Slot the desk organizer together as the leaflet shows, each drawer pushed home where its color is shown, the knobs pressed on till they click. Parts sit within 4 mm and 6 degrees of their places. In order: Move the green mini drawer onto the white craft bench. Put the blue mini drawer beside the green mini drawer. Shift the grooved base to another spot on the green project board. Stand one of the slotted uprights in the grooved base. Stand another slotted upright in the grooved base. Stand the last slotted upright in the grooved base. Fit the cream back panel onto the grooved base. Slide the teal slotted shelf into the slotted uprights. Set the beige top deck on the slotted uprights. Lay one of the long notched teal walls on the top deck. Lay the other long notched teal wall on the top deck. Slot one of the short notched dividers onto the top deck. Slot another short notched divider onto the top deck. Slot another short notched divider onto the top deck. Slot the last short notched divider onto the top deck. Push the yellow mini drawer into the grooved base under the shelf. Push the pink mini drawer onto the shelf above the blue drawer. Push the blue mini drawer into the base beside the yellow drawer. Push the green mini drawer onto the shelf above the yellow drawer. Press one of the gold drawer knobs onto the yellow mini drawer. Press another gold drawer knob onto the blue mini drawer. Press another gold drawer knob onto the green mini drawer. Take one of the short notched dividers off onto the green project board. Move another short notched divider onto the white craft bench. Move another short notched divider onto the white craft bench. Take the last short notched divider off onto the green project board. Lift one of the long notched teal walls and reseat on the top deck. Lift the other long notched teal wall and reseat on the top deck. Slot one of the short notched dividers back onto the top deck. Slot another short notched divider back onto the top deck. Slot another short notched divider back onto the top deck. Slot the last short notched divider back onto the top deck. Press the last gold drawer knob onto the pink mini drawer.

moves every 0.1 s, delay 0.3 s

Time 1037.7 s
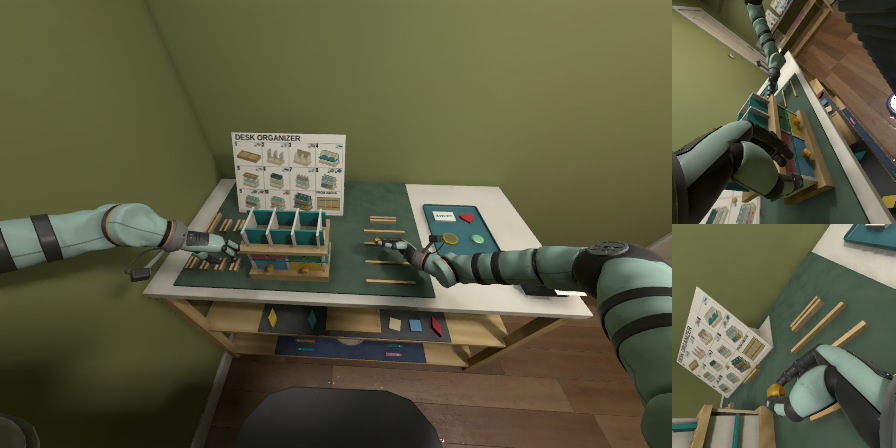C546 R532634358403492523514556581007t513526604i513553605m505537554e600571289 L430615330501598517403505476020t512477605i518444605m504444605e368542265

R494497494493503511500
R494497494493503511500
R494498493494502510500
R494498493494502510500
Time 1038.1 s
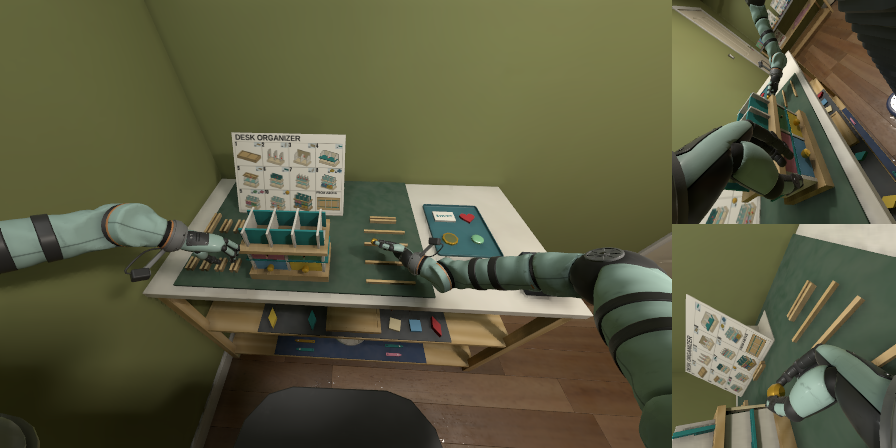C546 R529633356406479528507566575007t513526604i513553605m505537554e600574288 L430615330501598517403505476020t512477605i518444605m504444605e368543265

R494498493493502511500
R494498492493502511500
R493498492493502511500t500508498i501491497m500501499
R493499492493502510500
